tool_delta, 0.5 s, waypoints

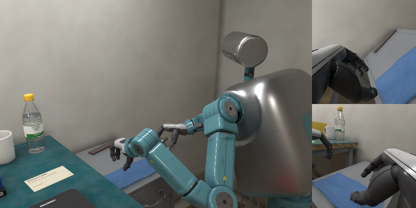R 9 534 1036, -55 70 -46, -82 -35 46, 25, tips 15 19 124, 15 74 126, 6 43 74. L -130 533 914, -23 94 27, 61 35 -71, 40, tips 15 -19 124, 21 -75 125, 4 -74 125. Camera 631, 0 32 95, 100 1 0

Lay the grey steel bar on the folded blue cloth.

R524500480512500510501t500499500i500501500m500500500 L500500468484500500501t500501500i500500500m500500500
